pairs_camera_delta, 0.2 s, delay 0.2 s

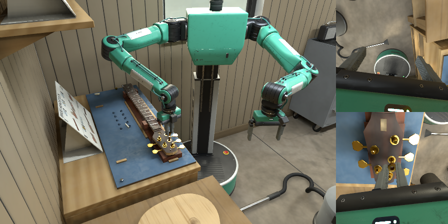R 6 97 1203, 2 85 53, 81 -32 50, 16. L 404 106 1028, 2 85 53, -100 2 1, 110. Base. Camera 833, -2 -85 -52

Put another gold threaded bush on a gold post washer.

R: position x=-1 y=+7 z=+4 rotation rx=+0.0 ry=-3.4 rz=-2.1 grip=-16 | L: position x=+0 y=+0 z=+0 rotation rx=-0.1 ry=+0.0 rz=+0.0 | base forward=+0 left=+0 turn_left=+0.0
